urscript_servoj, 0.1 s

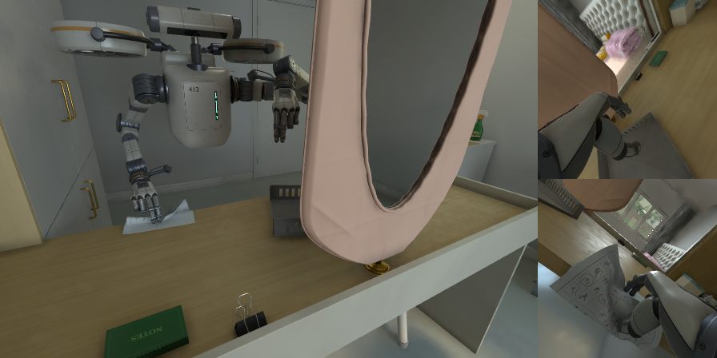R joints -60 17 8 125 29 -4 -12, 251 -226 -1, 42 4 -91, 90 8 42, 52, tips 15 17 124, 24 84 125, 7 83 125, -10 40 64, -21 40 57. L joints 84 63 -65 124 77 -76 35, 422 146 284, 1 -1 -100, -89 45 -1, 54, tips 15 -12 124, 24 -82 126, 6 -82 125, -10 -40 66, -21 -39 59. Torso joints 562. Camera 1089 -229 438, -83 43 -36, 45 89 2
servoj([-1.0432, 0.3030, 0.1335, 2.1783, 0.5060, -0.0688, -0.2123]) # right
rq_move(117) # right
set_thumb([0.015, 0.017, 0.124]) # right
set_index([0.024, 0.084, 0.125]) # right
set_middle([0.007, 0.083, 0.125]) # right
set_ring([-0.010, 0.040, 0.064]) # right
set_little([-0.021, 0.040, 0.057]) # right
servoj([1.4575, 1.0935, -1.1293, 2.1627, 1.3517, -1.3331, 0.6038]) # left
rq_move(110) # left
set_thumb([0.015, -0.012, 0.124]) # left
set_index([0.024, -0.082, 0.126]) # left
set_middle([0.006, -0.082, 0.125]) # left
set_ring([-0.010, -0.040, 0.066]) # left
set_little([-0.021, -0.039, 0.059]) # left
set_torso([0.562])

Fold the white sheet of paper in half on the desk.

servoj([-1.0609, 0.3808, 0.0605, 2.0584, 0.5157, 0.2056, -0.1992]) # right
rq_move(111) # right
set_thumb([0.015, 0.012, 0.124]) # right
set_index([0.024, 0.083, 0.125]) # right
set_middle([0.007, 0.084, 0.125]) # right
set_ring([-0.010, 0.040, 0.065]) # right
set_little([-0.021, 0.039, 0.058]) # right
servoj([1.4579, 1.0923, -1.1295, 2.1623, 1.3513, -1.3340, 0.6043]) # left
rq_move(111) # left
set_middle([0.006, -0.081, 0.125]) # left
set_ring([-0.010, -0.040, 0.065]) # left
